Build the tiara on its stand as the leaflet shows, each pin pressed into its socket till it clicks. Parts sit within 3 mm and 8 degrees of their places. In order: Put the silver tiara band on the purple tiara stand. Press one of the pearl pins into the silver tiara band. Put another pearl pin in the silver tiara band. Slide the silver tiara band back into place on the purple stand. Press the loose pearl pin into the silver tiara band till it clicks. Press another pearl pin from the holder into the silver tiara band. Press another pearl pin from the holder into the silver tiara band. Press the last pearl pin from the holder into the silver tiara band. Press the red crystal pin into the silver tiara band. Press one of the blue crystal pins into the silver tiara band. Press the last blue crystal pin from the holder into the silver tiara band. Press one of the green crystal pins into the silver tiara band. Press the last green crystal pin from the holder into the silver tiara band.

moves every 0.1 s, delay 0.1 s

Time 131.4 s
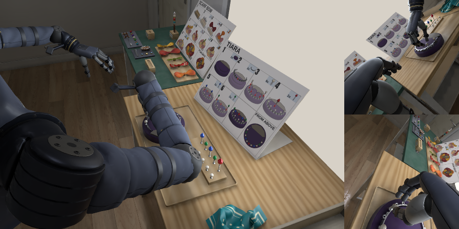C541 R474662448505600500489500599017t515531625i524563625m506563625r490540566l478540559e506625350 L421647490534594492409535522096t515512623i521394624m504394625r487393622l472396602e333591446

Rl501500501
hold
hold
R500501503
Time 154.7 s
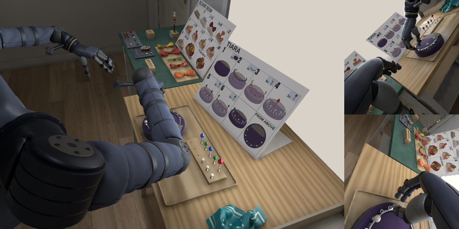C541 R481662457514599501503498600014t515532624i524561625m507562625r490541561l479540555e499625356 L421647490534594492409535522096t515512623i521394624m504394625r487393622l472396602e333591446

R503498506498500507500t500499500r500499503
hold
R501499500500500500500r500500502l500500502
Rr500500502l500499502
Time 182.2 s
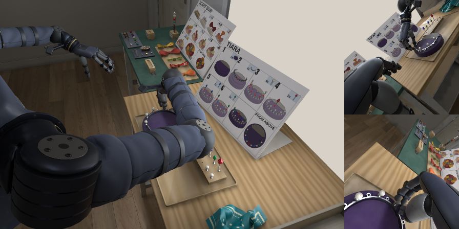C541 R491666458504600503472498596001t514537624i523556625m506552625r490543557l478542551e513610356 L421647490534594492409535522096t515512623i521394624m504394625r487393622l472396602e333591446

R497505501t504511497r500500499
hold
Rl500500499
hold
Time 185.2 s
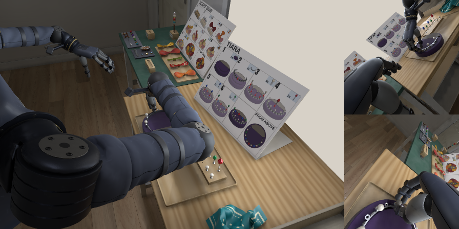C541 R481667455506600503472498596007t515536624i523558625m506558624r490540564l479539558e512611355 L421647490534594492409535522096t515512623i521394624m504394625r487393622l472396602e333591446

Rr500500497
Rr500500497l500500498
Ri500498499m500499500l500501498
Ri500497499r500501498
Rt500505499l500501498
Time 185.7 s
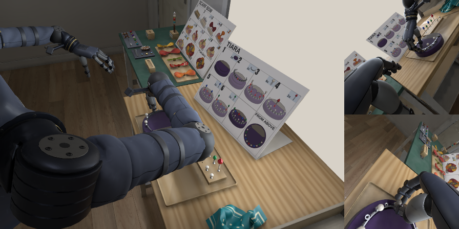C541 R481667455506600503472498596006t515536624i524558625m506557624r490540560l479540554e512611355 L421647490534594492409535522096t515512623i521394624m504394625r487393622l472396602e333591446

hold
Rr499501499
R500499500t501506498m500498499
R500497500r500501499
R500497500r500501499
R499498499i499497500
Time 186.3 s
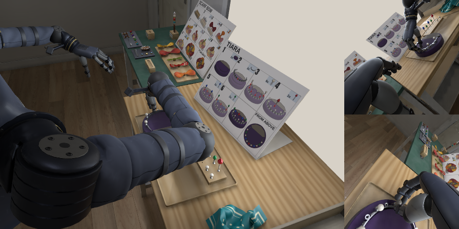C541 R481666455506600503472498596005t515537624i524557625m506556624r490542558l478541553e513611355 L421647490534594492409535522096t515512623i521394624m504394625r487393622l472396602e333591446

Rm500499500
R501499501
R501500502m500498500
R499500501
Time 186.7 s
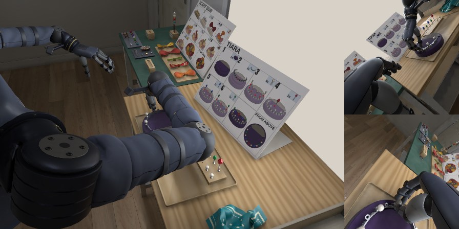C541 R481666455506600504472498596005t515537624i524557625m506557625r490542558l478541553e513611355 L421647490534594492409535522096t515512623i521394624m504394625r487393622l472396602e333591446

R499500500
R500500498
R501500498
hold
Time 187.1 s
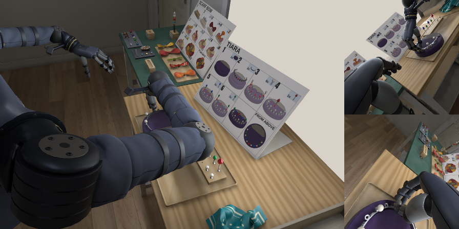C541 R480666455506600504472498596004t515537624i523557625m506556625r490542558l478541553e513611355 L421647490534594492409535522096t515512623i521394624m504394625r487393622l472396602e333591446

R500499500
hold
hold
R500500500
hold
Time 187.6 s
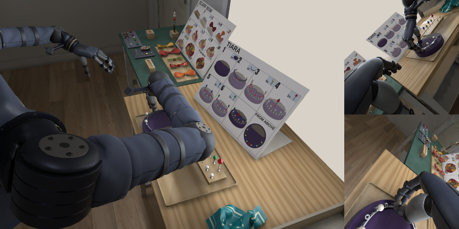C541 R481666455506600504472498596004t515537624i523557625m506556625r490542558l478541553e513611355 L421647490534594492409535522096t515512623i521394624m504394625r487393622l472396602e333591446

R500501500
R500502500
R500503500t501503499i500498499m500499499
Rt500499500i500499500m500499500
Rt500498500i500502500m500502500
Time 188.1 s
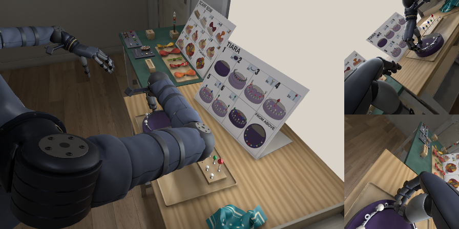C541 R481667455506600504472498596004t515537624i524557625m506556625r490542558l478541553e512611355 L421647490534594492409535522096t515512623i521394624m504394625r487393622l472396602e333591446

R500500499t500497500i500503500m500503500
Rt500497500i500505500m500505500
hold
Ri500503500m500504500r500500502l500500502
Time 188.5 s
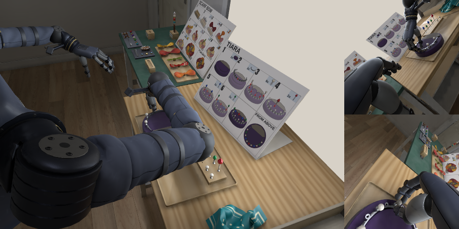C541 R481667455506600504472498596011t515533624i524560625m506559625r490542558l478541553e513611355 L421647490534594492409535522096t515512623i521394624m504394625r487393622l472396602e333591446

Rt500499500r500500503l500499504
R500499500r500500504
R500498500t500499500r500500503l500500503
R500494500l500500502
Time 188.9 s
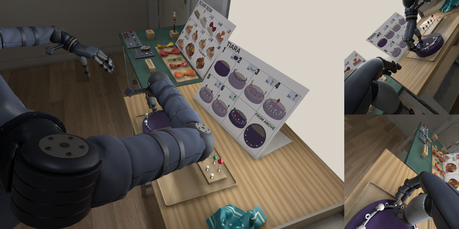C541 R481667454506600503472498596015t515532624i524563625m506563625r490542561l478540556e513611355 L421647490534594492409535522096t515512623i521394624m504394625r487393622l472396602e333591446

R499487499r500500502
R495486493500499500500m500500501r500500502l500500501
R489492482500496500500l501500501
R486501478500494500500r500499501
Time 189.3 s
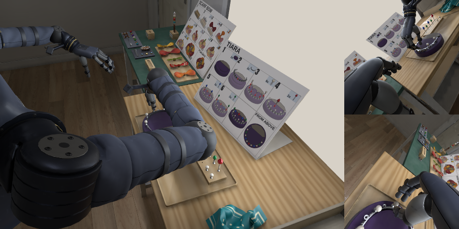C541 R480662454506600504471498596016t515532624i524563625m506563625r490542564l478540558e514610355 L421647490534594492409535522096t515512623i521394624m504394625r487393622l472396602e333591446

R488507481500495500500r500499501
R492510488500497500500l500499501
R496511495r500499501
R498509499e500500501
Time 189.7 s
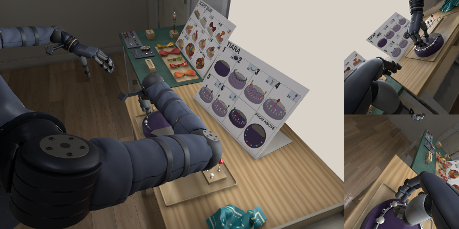C541 R475664446506600505465498594016t515532624i524563625m506563626r490541565l479540559e516613350 L421647490534594492409535522096t515512623i521394624m504394625r487393622l472396602e333591446

hold
hold
hold
Rt500503501i500495500m500494500
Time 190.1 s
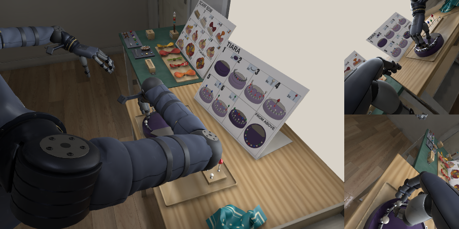C541 R474667446506600504464498593016t515532624i524563625m506563626r490540566l478539559e516613350 L421647490534594492409535522096t515512623i521394624m504394625r487393622l472396602e333591446

hold
Rt500504500i500495500m500494499
Ri500499500m500498499
Rt501507498i499498499m500497499r500500499l501500499
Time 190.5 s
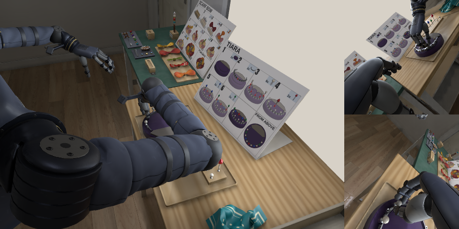C541 R474667446506600504464498593008t515534625i524558625m506557625r490540566l478539559e516613350 L421647490534594492409535522096t515512623i521394624m504394625r487393622l472396602e333591446

Rt501508498i499497499m500497499r500500497l501500497
hold
Rr500500497l500500497
Ri500498499m500498499r500500497l500500497
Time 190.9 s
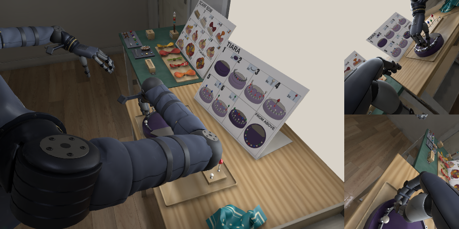C541 R474667445506600504464498593002t516538624i523556625m506555625r490540563l479539557e516613350 L421647490534594492409535522096t515512623i521394624m504394625r487393622l472396602e333591446

hold
Rr500500497l500501498
Ri500498500r500501498
Rr500501498l500501499
Rl500501499
R500499500t500505498m499497499r500501499
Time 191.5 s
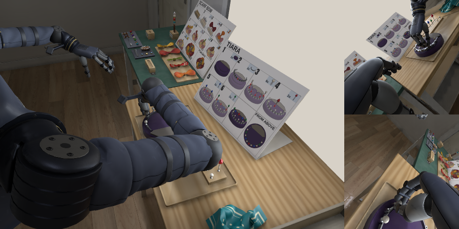C541 R474667446506600504464498593002t516538624i524555625m507555624r490541558l479540553e516613350 L421647490534594492409535522096t515512623i521394624m504394625r487393622l472396602e333591446

R500498500r500501499l500501499
R500497500
R500498499i499498499
Rt500505499m500499500
R500499501
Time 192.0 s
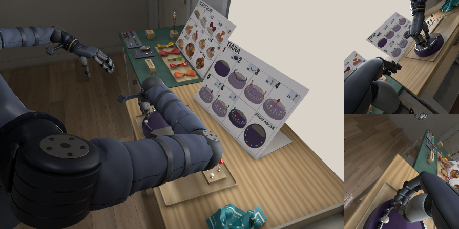C541 R474666445506600504464498593001t515539623i523555625m506554624r490542558l479541552e517612350 L421647490534594492409535522096t515512623i521394624m504394625r487393622l472396602e333591446

R500500502i500497499
R499500501m500498499
R499499499
R501499499
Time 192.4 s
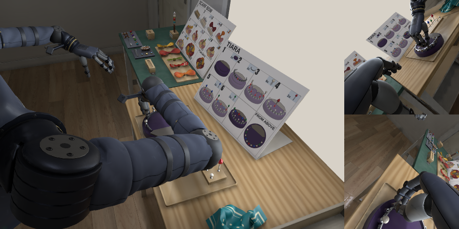C541 R474666446506600504464498593001t515539624i524555625m506554625r490542558l479541552e516612350 L421647490534594492409535522096t515512623i521394624m504394625r487393622l472396602e333591446

R502500499
R501500500t500503499i499498500l500500501
Rr500500501
R499500500
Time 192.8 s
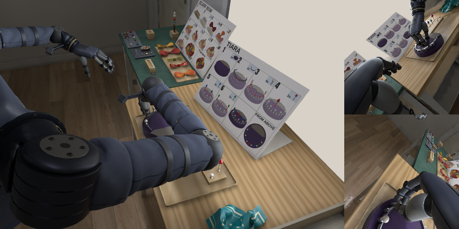C541 R474666446506600504464498593000t515539624i524555625m506554625r490542558l479541552e517612350 L421647490534594492409535522096t515512623i521394624m504394625r487393622l472396602e333591446

Rt500503499l500499501
Rt500502499i500499499m500499499r500500501l500499501
Rt500501500m501500500r500499502l500499502
R500501500r500499502
R500502500t500504499i499498500m500498500
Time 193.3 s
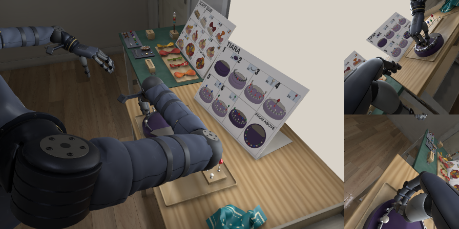C541 R474666446506600504464498593001t515538624i523555625m506554625r490542559l478540554e517612350 L421647490534594492409535522096t515512623i521394624m504394625r487393622l472396602e333591446

R500503500t500502499i500499500m500499500
Rt500499500i500501500m500501500r500500499l500500499
Rt500497500i500502500m500503500
Rt500496500i500504500m500505500
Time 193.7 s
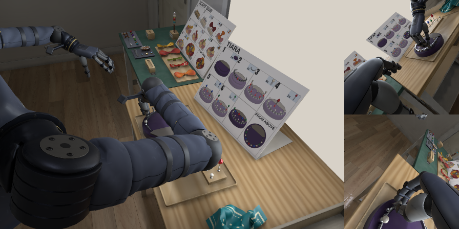C541 R474667446506600504464498593001t515539624i523555625m506554625r490541561l478540555e516613350 L421647490534594492409535522096t515512623i521394624m504394625r487393622l472396602e333591446

Rt500496500i500505500m500505500
Rt500496500i500505500m500506500r500500502l500500502
Rt500496500i500504500r500500504l500499503
Rr500499505l500499504
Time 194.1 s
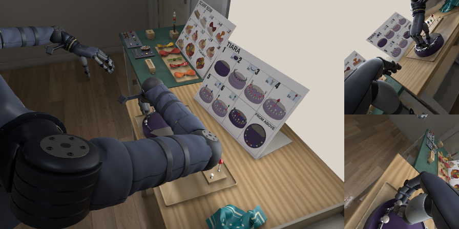C541 R474667446506600504464498593011t515534624i523560625m506560625r490541560l478540554e516613350 L421647490534594492409535522096t515512623i521394624m504394625r487393622l472396602e333591446

R500499499t500498501l500499503
R500498499r500500502
R501494500r500500501l501500501
R500487500
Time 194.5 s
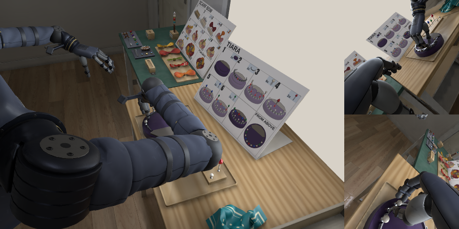C541 R474667445506600504464498593016t515531624i523562625m506562625r490540565l478539558e516613350 L421647490534594492409535522096t515512623i521394624m504394625r487393622l472396602e333591446

R506484492500501499500t500501500l500500501
R518486479500503498500
R529491468501506496500
R535496461502508495500
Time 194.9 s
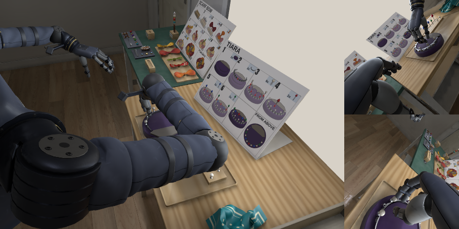C541 R478661442508600504466499594016t515531625i523562625m506562625r490540566l479539559e521610346 L421647490534594492409535522096t515512623i521394624m504394625r487393622l472396602e333591446

R536499459502508495500
R536502459501508495500
R536503460501508495500e517494456
R536504459501508495500
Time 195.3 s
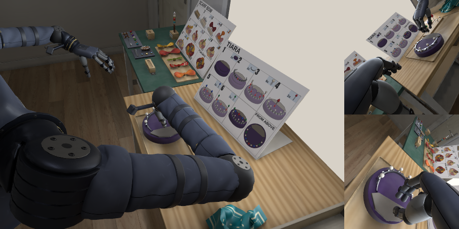C541 R493660424516599506478498597015t515532625i523562625m506562625r490540566l479539560e530610327 L421647490534594492409535522096t515512623i521394624m504394625r487393622l472396602e333591446

R537504459501508494500
R537505459501508494500
R537504460501507495500
R536505460501507495500
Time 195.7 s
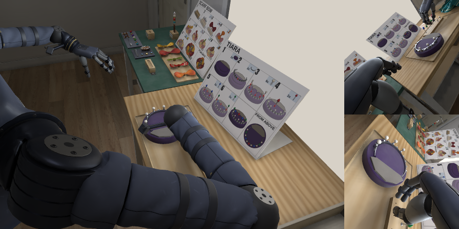C541 R510662406525597506490497599015t515532625i523562625m506562625r490540566l479539560e535608307 L421647490534594492409535522096t515512623i521394624m504394625r487393622l472396602e333591446

R533505462501507495500
R528504468501506496500
R522503476501505497500e500489476
R515503484500504497500
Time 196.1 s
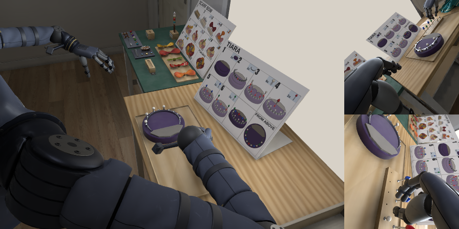C541 R524663389532595505500495600015t515532625i523562625m506562625r490540566l479539560e535603288 L421647490534594492409535522096t515512623i521394624m504394625r487393622l472396602e333591446

R508502491
hold
R500500499
hold
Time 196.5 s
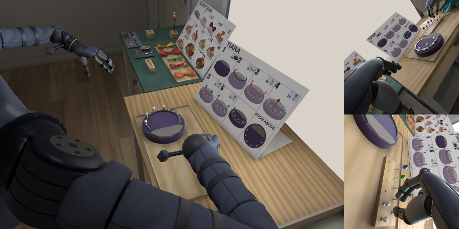C541 R529664385535594503503495600015t515532625i523562625m506562625r490540566l479539560e535601284 L421647490534594492409535522096t515512623i521394624m504394625r487393622l472396602e333591446

R500500500
R500503501
R501509501
R501515501
R501517500501500500500
R500515500
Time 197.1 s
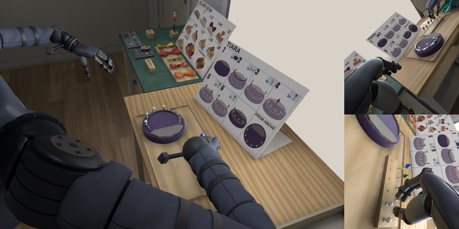C541 R529668385534594503503495600015t515532625i523562625m506562625r490540566l479539560e535603285 L421647490534594492409535522096t515512623i521394624m504394625r487393622l472396602e333591446

R500511500
R500507500
hold
hold
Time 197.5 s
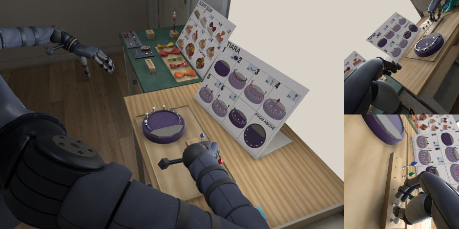C541 R529673385534594504503494600015t515532625i523562625m506562625r490540566l479539560e534605285 L421647490534594492409535522096t515512623i521394624m504394625r487393622l472396602e333591446

Rt500505500i500498501m500497501
Rt500506500i500497501m500496501
Ri500496500m500495500
Rt500503499i500498499m500498499
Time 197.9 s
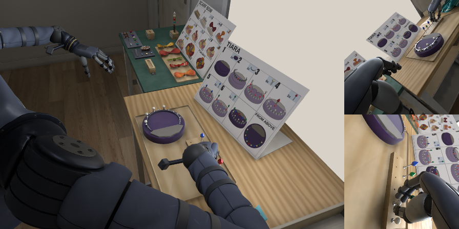C541 R529673385534594504503494600010t515535625i523561626m506560626r490540566l479539560e534605285 L421647490534594492409535522096t515512623i521394624m504394625r487393622l472396602e333591446

Rt501507498i500496499m500497499r500500499l500501498
Rr500500497l501500497
Rm500497499l501500497
Rr500500497l501500498
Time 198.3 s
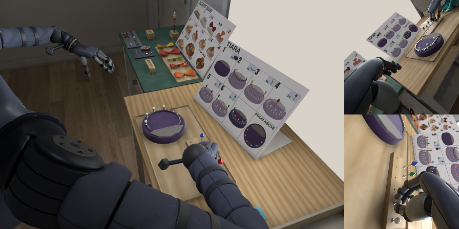C541 R529673385534594504503494600005t515538624i524559626m506557625r490540564l479539558e534605285 L421647490534594492409535522096t515512623i521394624m504394625r487393622l472396602e333591446

Ri499496499r500500497l500501498
R500499500
R500493500
R499487503r500501498l500501499
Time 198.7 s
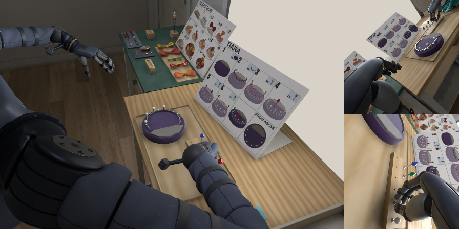C541 R529673385534594504503494600004t515538624i524558626m507557625r490540561l479540555e534605285 L421647490534594492409535522096t515512623i521394624m504394625r487393622l472396602e333591446

R494485514501500500500
R488485527502500501500
R484488538502500501500e501510535
R482491544503500500500
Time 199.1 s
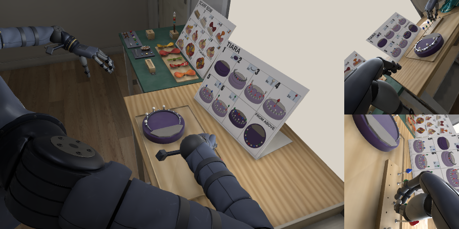C541 R526667391534594506503493600004t515538624i524558626m507557625r490541559l479541554e534606289 L421647490534594492409535522096t515512623i521394624m504394625r487393622l472396602e333591446

R481493546503500501500
R480494546504500501500
R480495547504500500500
R480496547504500500500e489510545
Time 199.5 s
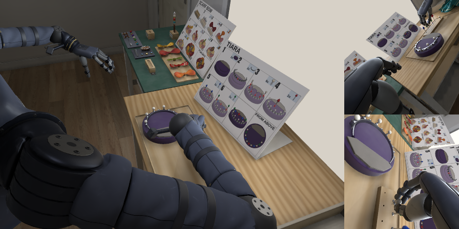C541 R518664411533594510503489599004t515538624i524558626m507557625r490541559l479541554e533612308 L421647490533594492409534522096t515512623i521394624m504394625r487393622l472396602e333591446

R480496548504500501500
R480497548504500501500
R481497547504500501500
R481498545504499501500
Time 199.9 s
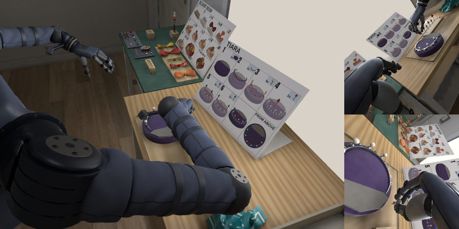C541 R510662433532594515503483599004t515538624i524558626m507557625r490541559l479541554e527616328 L421647490533594492409535522096t515512623i521394624m504394625r487393622l472396602e333591446

R484498539503499500500
R487499531503500500500
R491499521e489498518
R494500513
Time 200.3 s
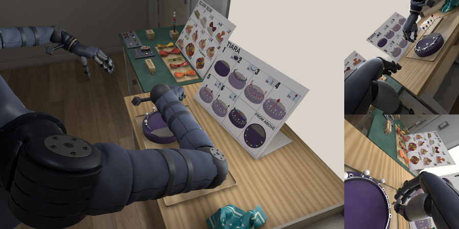C541 R503662450531593519503479598004t515538624i524558626m507557625r490541559l479541554e518618343 L421647490533594492409535522096t515512623i521394624m504394625r487393622l472396602e333591446

R498501506501500500500
R499502502
R500502500
hold
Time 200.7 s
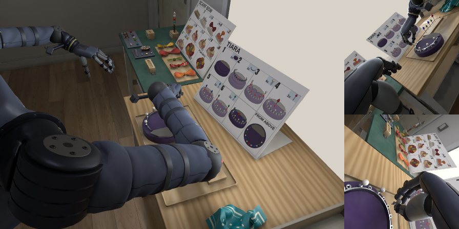C541 R501662454531593520503478598004t515538624i524558626m507557625r490541559l479541554e516617346 L421647490534594492409535522096t515512623i521394624m504394625r487393622l472396602e333591446

hold
hold
R501502498500500501500
R501503497499500503500
R501502497499500503500
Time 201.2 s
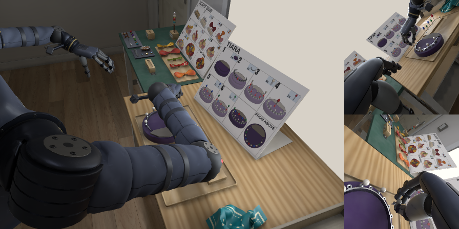C541 R501663454530593520503478598004t515538624i524558626m507557625r490541559l479541554e516618346 L421647490534594492409535522096t515512623i521394624m504394625r487393622l472396602e333591446

R501502498499500503500
R500504499
R501504500
R501504501
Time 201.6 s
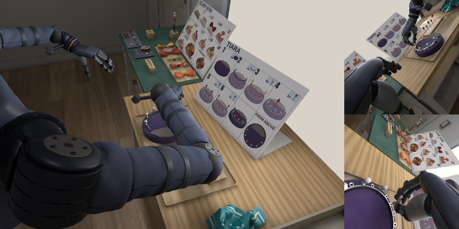C541 R501664453526595518504480598004t515538624i524558626m507557625r490541559l479541554e517618345 L421647490534594492409535522096t515512623i521394624m504394625r487393622l472396602e333591446

R501504501
hold
hold
hold
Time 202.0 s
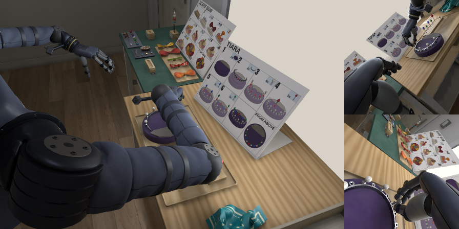C541 R502665453526595519504480598004t515538624i524558626m506557625r490541559l479541554e516618345 L421647490534594492409535522096t515512623i521394624m504394625r487393622l472396602e333591446

Rt501504499i499496498m500499500r499501500l500500499
Rt501508497i499494497m500498499r499501499
R501502500t501509497i499494498r500501498l500500498
Rt501504499i499497500m500499500r500500499l500500499
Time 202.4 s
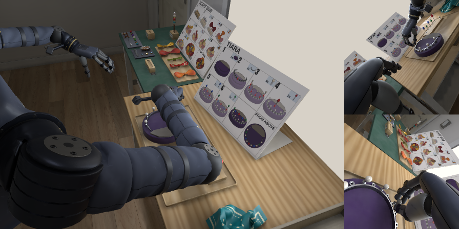C541 R502666453526595519504480598004t515538624i524558625m506556625r490542559l479541553e516618345 L421647490534594492409535522096t515512623i521394624m504394625r487393622l472396602e333591446

Rt500499500i500500501m500500501r500499501l500500501
R501500501497500503500t500498500i500502500m500501500
R501498503492499509500t500496500i500503499m500503499r500500501
R502496504489498513500t500496500i500504499m500504499
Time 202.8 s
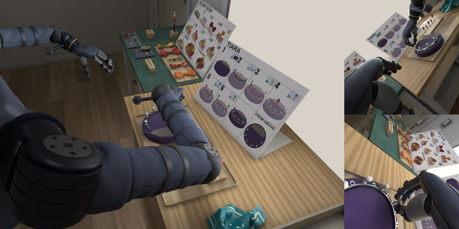C541 R502666453525595517504482598005t515537624i524559626m507557625r490541559l478541553e516618345 L421647490534594492409535522096t515512623i521394624m504394625r487393622l472396602e333591446

R503495504488499514500i500503500
R502496502491499511500t500497500i500501500r500500502l500500502
Rr500498503
Ri500499500m500501501r500498503
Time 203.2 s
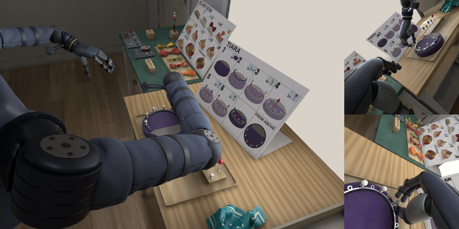C541 R502665454506600502504498600013t515533624i524563625m507561624r490541560l478541554e516612351 L421647490534594492409535522096t515512623i521394624m504394625r487393622l472396602e333591446

Rr500499503l500500502
Rt500504500i500496500m500496500r500501504l501498504
Ri500496500m500495500
Ri500495500m500495500
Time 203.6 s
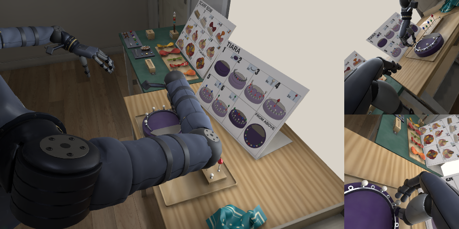C541 R502665454505600501504498600013t515533624i524561625m507561625r490540564l478540557e516612351 L421647490534594492409535522096t515512623i521394624m504394625r487393622l472396602e333591446

Rt500504500i500495500m500495500r500500501
Ri500497500m500495500
Rt500499500i500501500m500495500
Rt501503499i499498499m500499499
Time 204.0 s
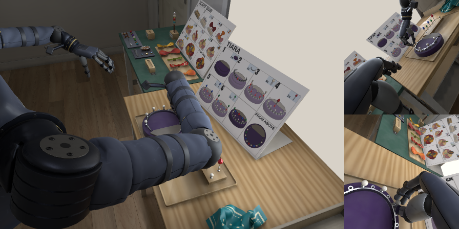C541 R502665454505600501504498600004t514536625i524557626m507555626r490540566l479539560e516612351 L421647490534594492409535522096t515512623i521394624m504394625r487393622l472396602e333591446

Rt501508497i499495498m499499498r500500497l500501498
Rm499499498l500500497
Rt501507498m500497499r500500497
Rr500500497l501500498
